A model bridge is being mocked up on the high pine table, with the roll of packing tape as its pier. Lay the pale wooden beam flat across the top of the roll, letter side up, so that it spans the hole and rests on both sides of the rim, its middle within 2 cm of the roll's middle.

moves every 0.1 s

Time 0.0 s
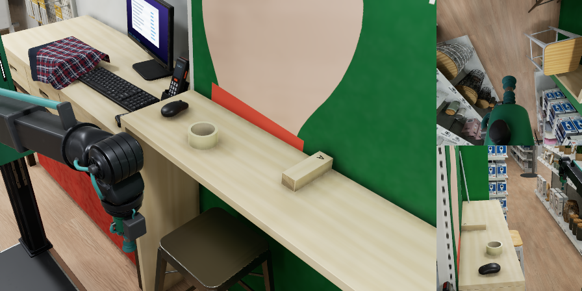C535 R460661399500600500575500566040e442620416

hold
R501500502
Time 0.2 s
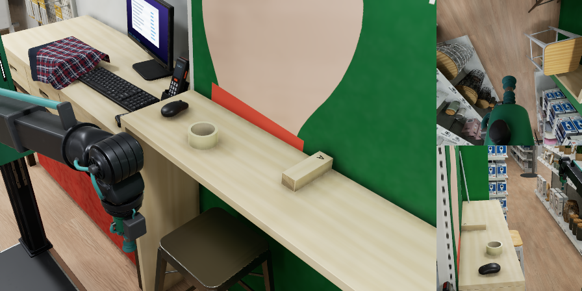C535 R460661399500600500575500566040e442620416

R504500504
R508501509
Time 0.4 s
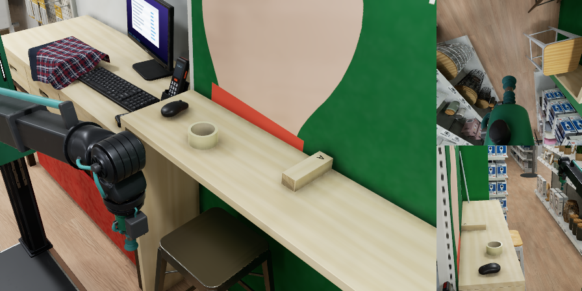C535 R461661401500600500575500566040e443620417

R512501515
R517500521
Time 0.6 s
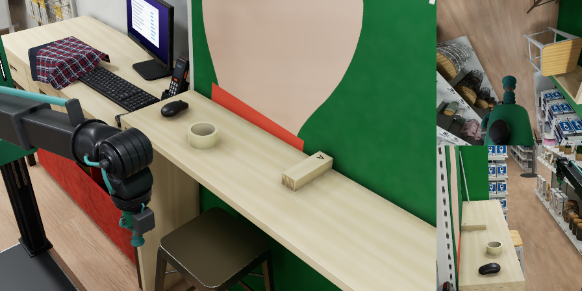C535 R463661403500600500575500566040e445620420

R523499525
R525500528
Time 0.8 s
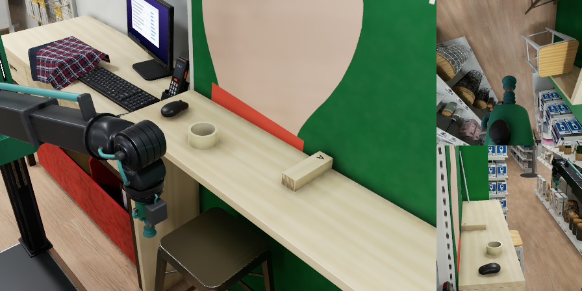C535 R469661410500600500575500566040e449620425

R528501533
R529502536
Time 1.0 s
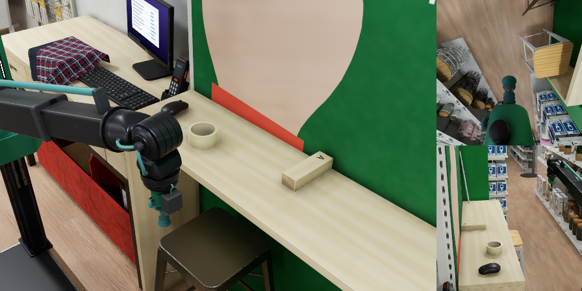C535 R475661418500600500575500566040e455620431

R531502539
R533502540
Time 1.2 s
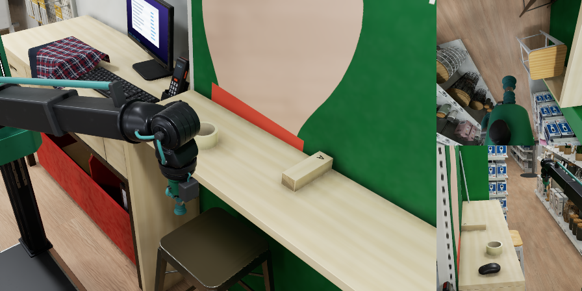C535 R482662426500600500575500566040e461620439

R533502538
R533503538
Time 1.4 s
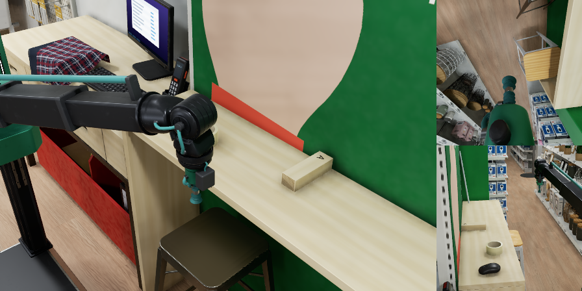C535 R489662435500600500575500566040e467621446

R533503537
R534503539
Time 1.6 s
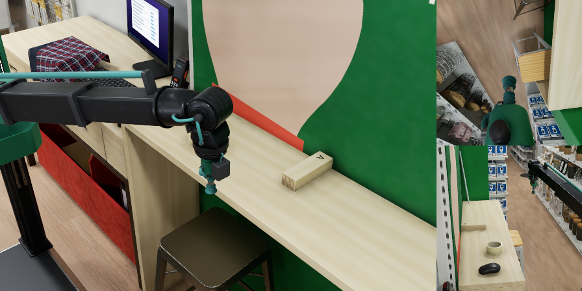C535 R496663443500600500575500566040e474621454

R533504539
R533505539
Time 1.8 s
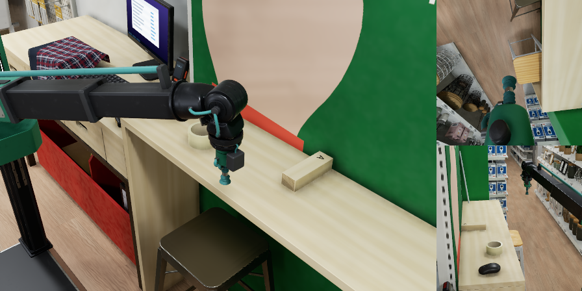C535 R504664452500600500575500566040e481622461

R532505538
R532506538
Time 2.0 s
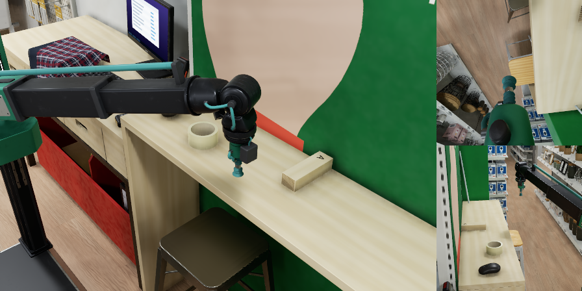C535 R511665460500600500575500566040e487623469

R532506539
R533507539
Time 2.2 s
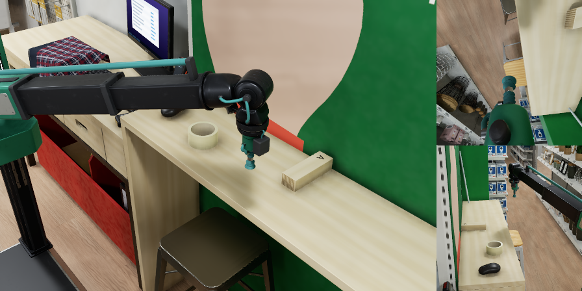C535 R518667469500600500575500566040e494624476

R533507538
R533508539
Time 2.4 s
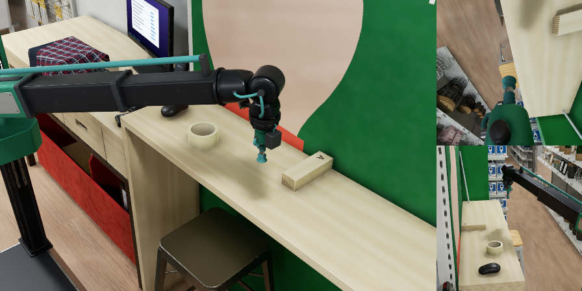C535 R525668478500600500575500566040e500625484

R531509538
R530510538
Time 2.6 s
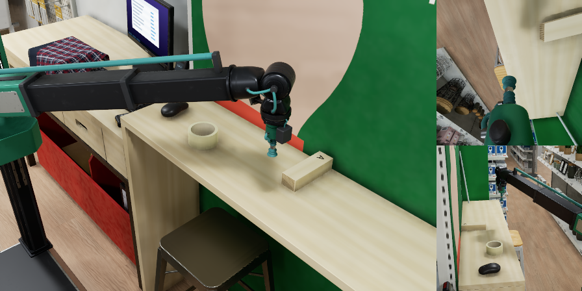C535 R530670484500600500575500566040e507627491

R531511538
R531512538
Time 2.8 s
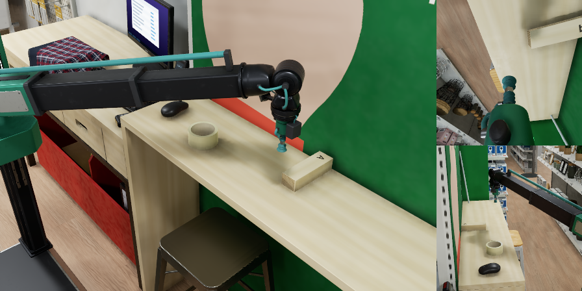C535 R539673495500600500575500566040e513629499

R531513538
R530514536
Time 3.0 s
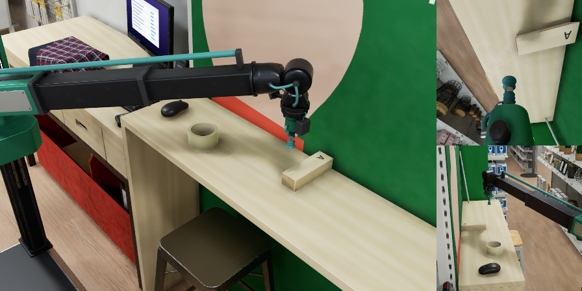C535 R545676503500600500575500566040e520632506

R530516537
R528520534
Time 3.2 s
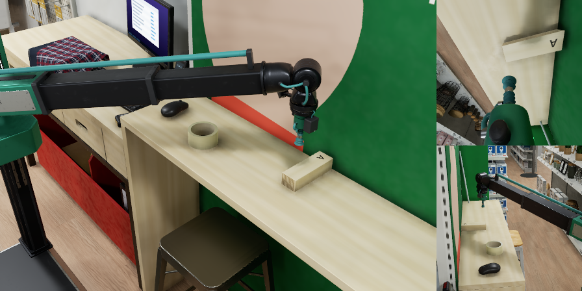C535 R552680511500600500575500566040e526635514

R526525531
R521528526
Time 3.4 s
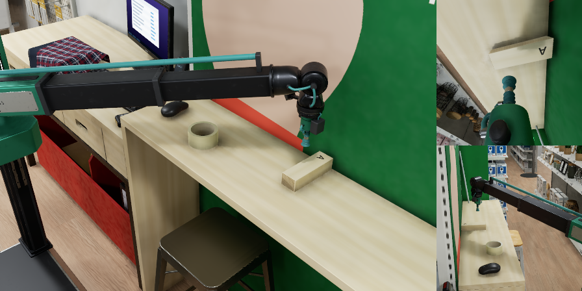C535 R557686518500600500575500566040e532640520

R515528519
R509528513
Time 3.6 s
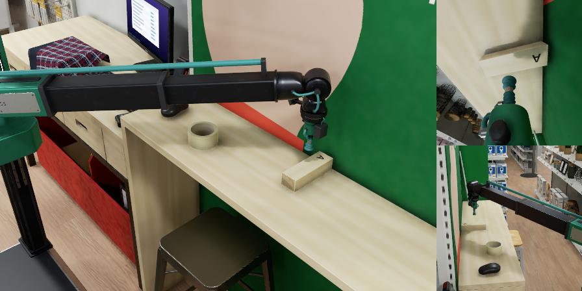C535 R560690520500600500575500566040e535645524

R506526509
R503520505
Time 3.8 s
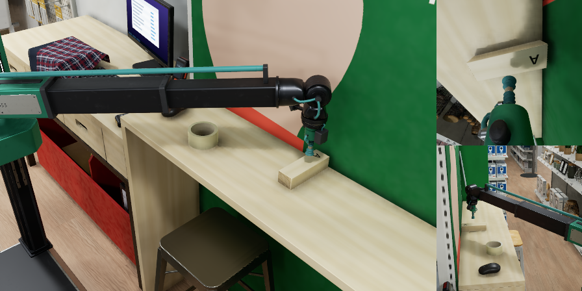C535 R561696523500600500575500566040e536651526

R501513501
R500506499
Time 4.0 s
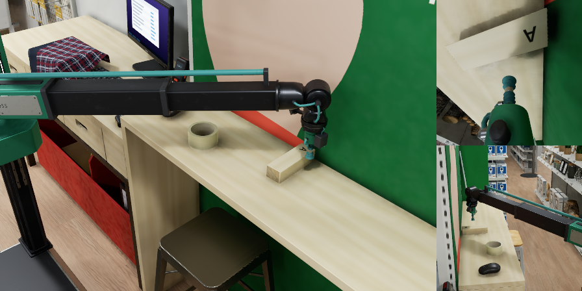C535 R561700523500600500575500566040e536654526

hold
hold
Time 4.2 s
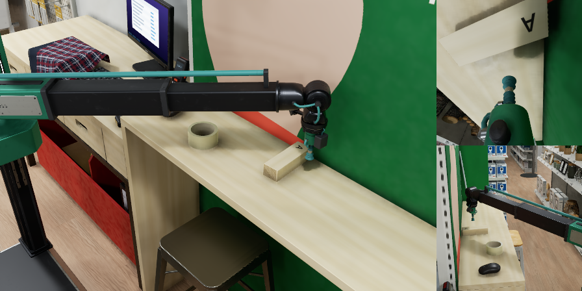C535 R561700523500600500575500566040e536654526

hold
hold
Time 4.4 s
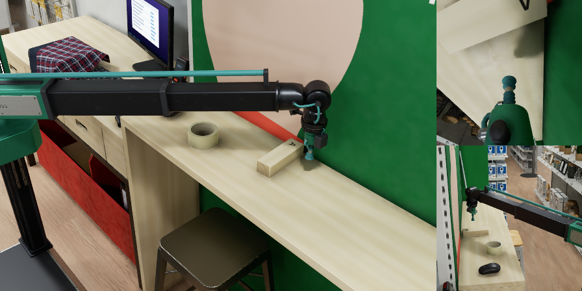C535 R561700523500600500575500566040e536654526

R496499503
R492499507
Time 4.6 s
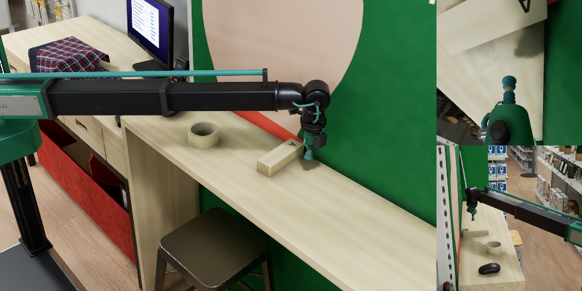C535 R560700524500600500575500566040e536654526

R485499513
R480499518
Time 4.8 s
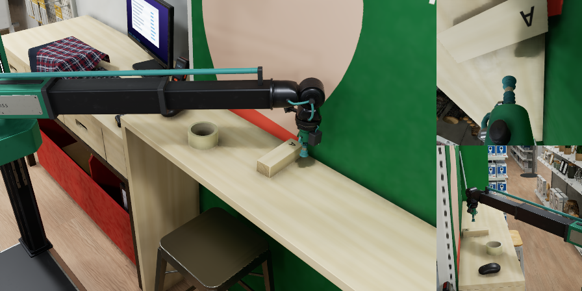C535 R557700527500600500575500566040e533654529

R477499521
R476501522
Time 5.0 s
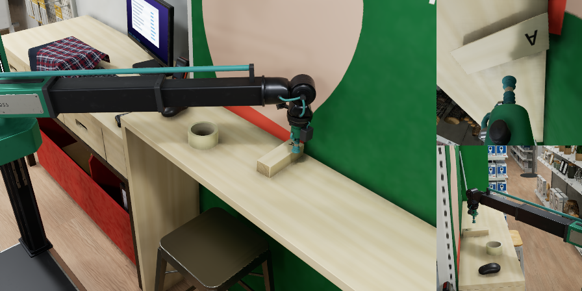C535 R552699532500600500575500566040e528654533

R478503521
R480505519
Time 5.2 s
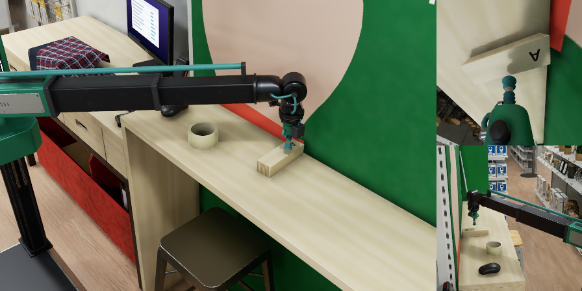C535 R547700536500600500575500566040e523654537

R487507513
R493508507
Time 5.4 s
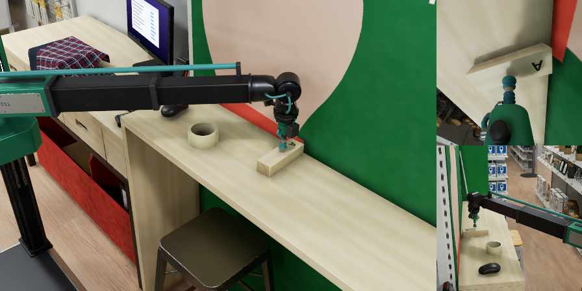C535 R544702538500600500575500566040e520656540

hold
R499501501
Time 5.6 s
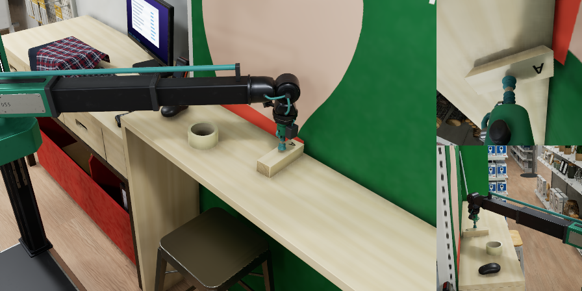C535 R544703539500600500575500566040e519657541

hold
R500500500
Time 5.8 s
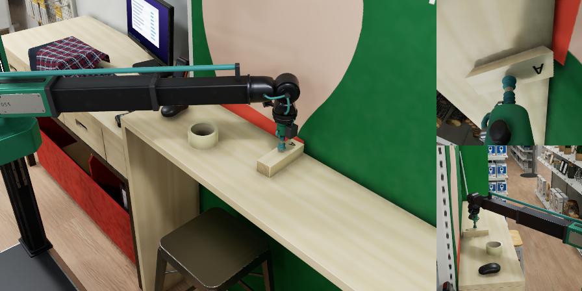C535 R544703539500600500575500566040e519657541

R500501499500500500460
R500502499
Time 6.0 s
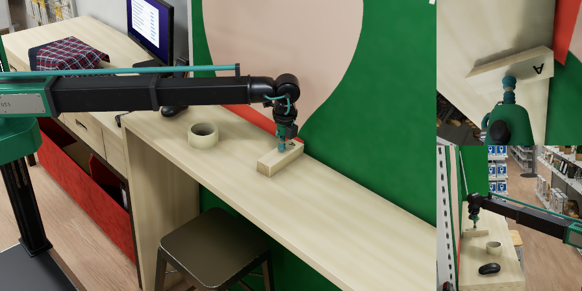C535 R544703539500600500575500566040e519657541

R500504499
R500506499
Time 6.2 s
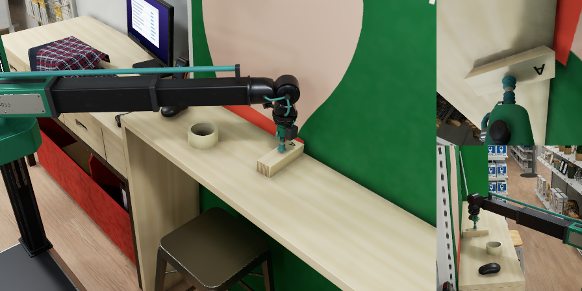C535 R544704539500600500575500566000e519658540

R500506499
R501505500
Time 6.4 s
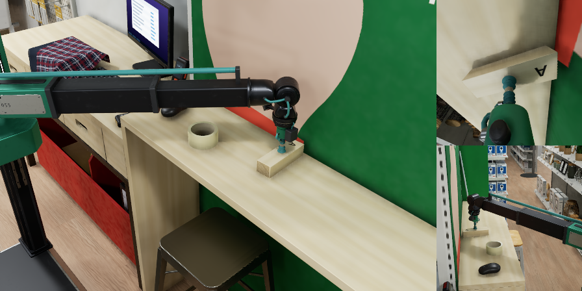C535 R544705538500600500575500566000e519659540

R501504500
R500504500
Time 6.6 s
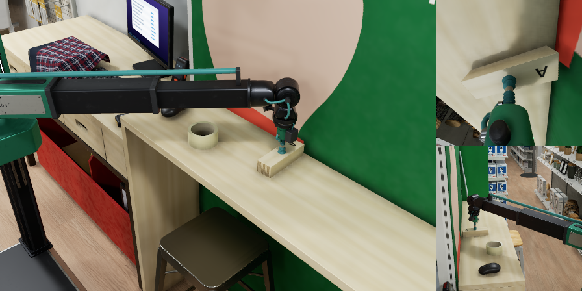C535 R544706538500600500575500566000e519659540

R500505500
R500500500
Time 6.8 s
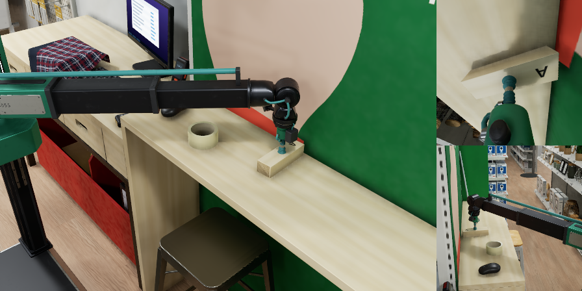C535 R544706538500600500575500566000e519660540

hold
hold
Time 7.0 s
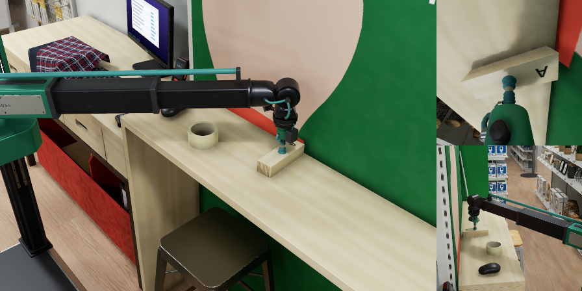C535 R544706538500600500575500566000e519659540

hold
hold
hold
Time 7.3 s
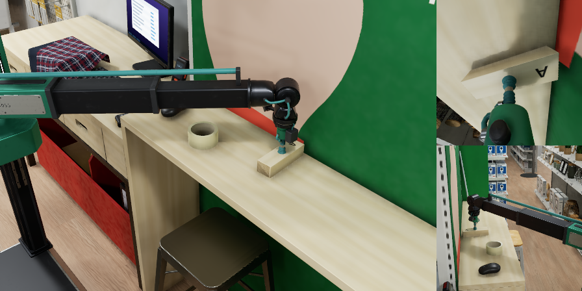C535 R544706538500600500575500566000e519660540

R499497500
R499494500
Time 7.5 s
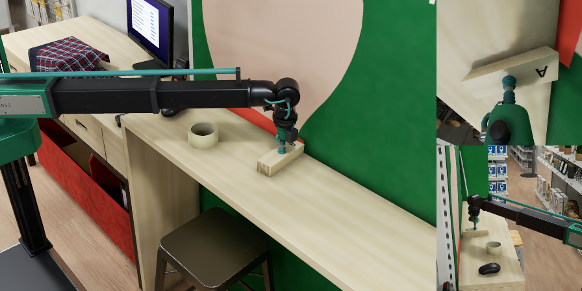C535 R544706538500600500575500566000e519659540

R498489500
R498484501
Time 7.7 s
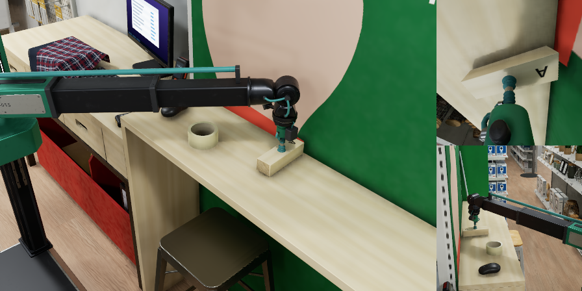C535 R544704538500600500575500566000e519657540

R496479502
R493476503
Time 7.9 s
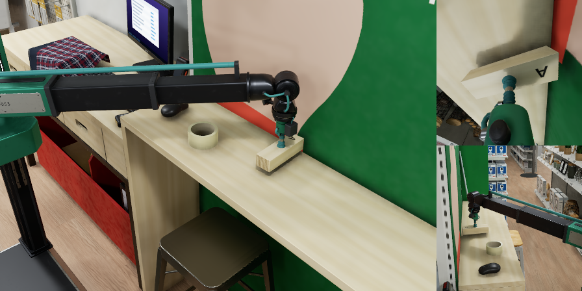C535 R543699539500600500575500566000e518654541

R488475505
R484476508
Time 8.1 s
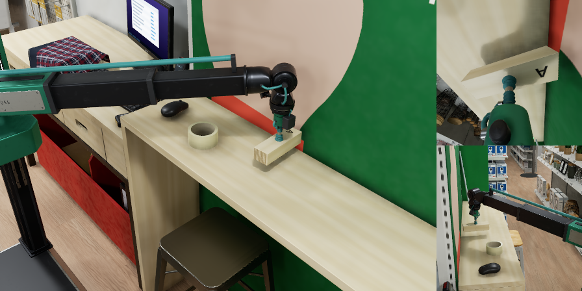C535 R541695539500600500575500566000e516649542

R479475510
R475476511
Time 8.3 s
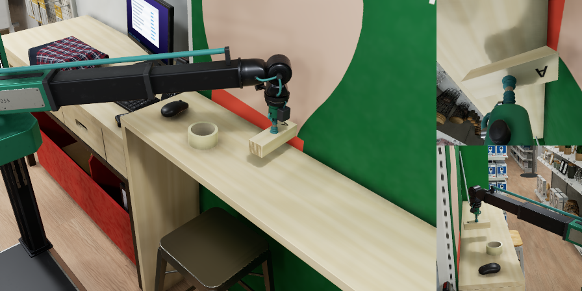C535 R536689542500600500575500566000e511644544

R473480511
R473484512
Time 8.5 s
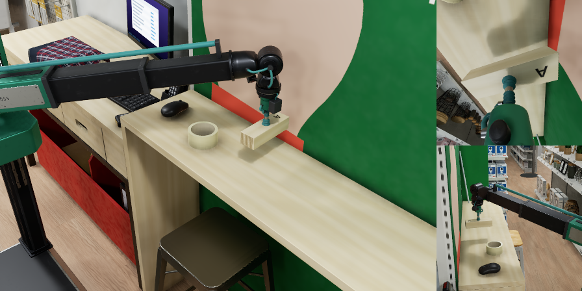C535 R530684545500600500575500566000e506640546

R472488514
R470490515
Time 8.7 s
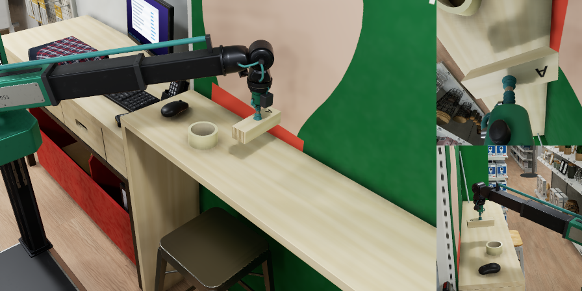C535 R524682547500600500575500566000e499638548

R468492516
R467493516
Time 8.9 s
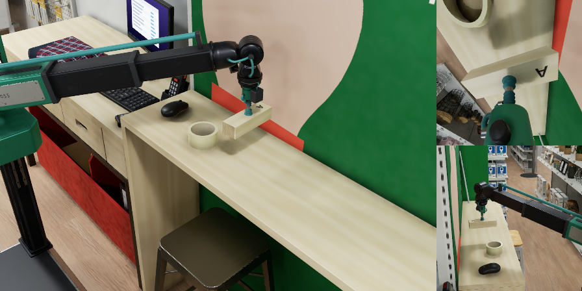C535 R519680550500600500575500566000e493637552

R468496516
R468499516
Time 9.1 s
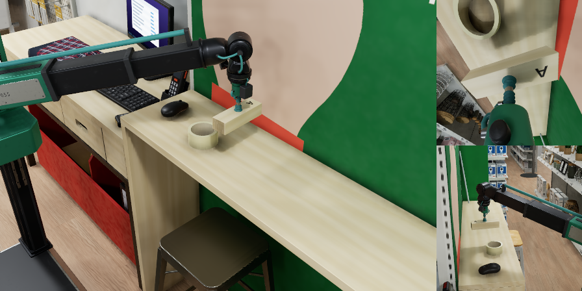C535 R512679553500600500575500566000e486636555

R469501516
R469503516
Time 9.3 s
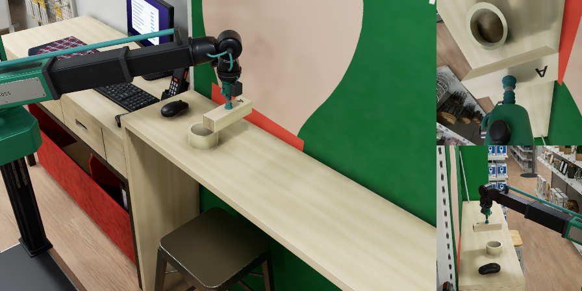C535 R505679557500600500575500566000e479637558

R470506515
R472508514
